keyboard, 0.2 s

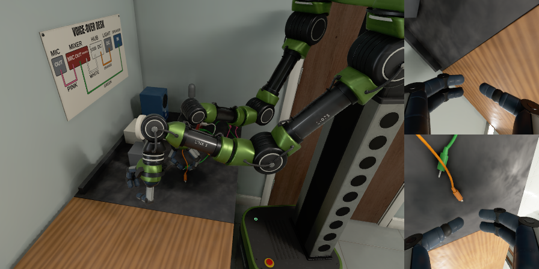R -46 618 709, 18 93 -31, 92 -27 -27, 24, tips 0 -21 130, 12 20 131, -12 20 130. L -197 566 539, -49 87 10, 52 38 -76, 24, tips 0 21 129, 12 -20 131, -12 -20 131. Base. Camera 688, 1 54 84, 100 -2 0

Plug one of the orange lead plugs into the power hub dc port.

R> a3 f7 w11 i6 q10 j6 L> x1
